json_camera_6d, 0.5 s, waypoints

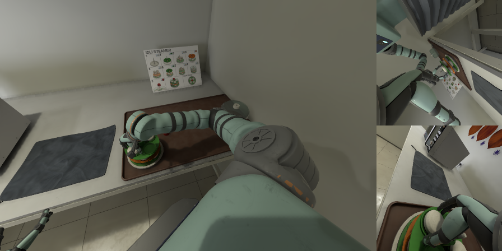R -232 99 528, 0 67 74, -91 -30 27, 60, tips 12 3 105, 17 75 105, 3 75 105. L -422 251 322, -35 -53 78, -94 26 -24, 81, tips 13 10 103, 18 -89 104, 3 -90 105. Base. Head -44 47. Camera 1550, 1 -68 -73
{"right": {"position": [-0.232, 0.099, 0.528], "rotation": [-0.404, 0.674, -0.618, -0.915, -0.301, 0.270], "gripper": 0.060, "thumb": [0.012, 0.003, 0.105], "index": [0.017, 0.075, 0.105], "middle": [0.003, 0.075, 0.105]}, "left": {"position": [-0.422, 0.251, 0.322], "rotation": [0.071, 0.811, 0.581, -0.936, 0.256, -0.242], "gripper": 0.081, "thumb": [0.013, 0.010, 0.103], "index": [0.018, -0.089, 0.104], "middle": [0.003, -0.090, 0.105]}, "base": [0.000, 0.000, 0.000], "head": [-0.763, 0.816]}

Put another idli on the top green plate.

{"right": {"position": [-0.228, 0.064, 0.495], "rotation": [-0.369, 0.683, -0.630, -0.930, -0.273, 0.247], "gripper": 0.060, "thumb": [0.012, 0.003, 0.105], "index": [0.017, 0.075, 0.105], "middle": [0.003, 0.075, 0.105]}, "left": {"position": [-0.422, 0.251, 0.322], "rotation": [0.071, 0.811, 0.581, -0.936, 0.256, -0.243], "gripper": 0.081, "thumb": [0.013, 0.010, 0.103], "index": [0.018, -0.089, 0.104], "middle": [0.003, -0.089, 0.105]}, "base": [0.000, 0.000, 0.000], "head": [-0.763, 0.815]}
